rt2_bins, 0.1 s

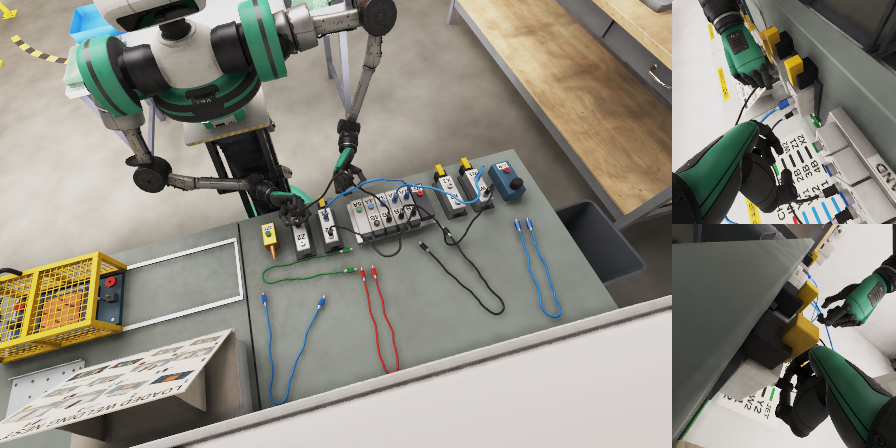R 391 148 87, 100 2 -1, -2 100 7, 1, tips 15 35 105, 18 57 107, 7 45 63, -10 43 56, -22 42 51. L 342 358 117, 91 33 -24, -34 94 0, 12, tips 17 -28 107, 17 -66 108, 6 -43 74, -10 -40 66, -21 -39 59. Base. Camera 888 233 992, -46 3 -89, 25 96 -9

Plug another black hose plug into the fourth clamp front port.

0 128 127 127 128 128 128 255 128 128 128 128 128 128 128 128 128 128 128 128 128 128 128 128 128 128 128 128 128 224 128 128 128 128 128 128 128 128 128 128 128 128 128 128 128 128 128 128
